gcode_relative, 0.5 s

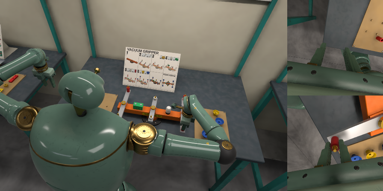R 330 -439 126, 0 -1 -100, 98 -17 0, 20. L 390 403 242, 0 0 -100, -1 -100 0, 45. Base. Camera -317 -293 1019, 68 11 -72, 18 -98 3

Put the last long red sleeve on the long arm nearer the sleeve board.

T1 G91 G1 X0.4 Y4.4 Z14.5 A0.0 B0.0 C0.0 S36.7
